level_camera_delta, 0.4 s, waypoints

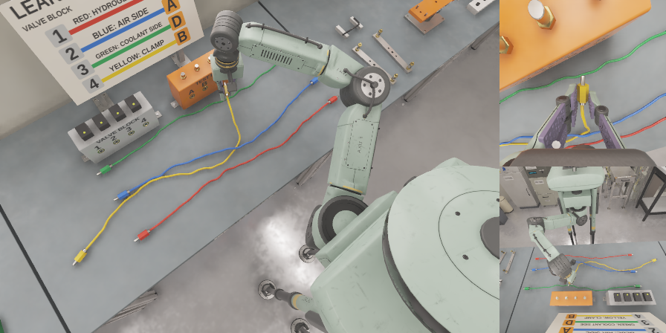R -14 815 535, 0 100 0, 98 0 20, 17. Base. Camera 902, 7 94 33, 100 -7 0

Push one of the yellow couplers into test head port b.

R470510484500464500483
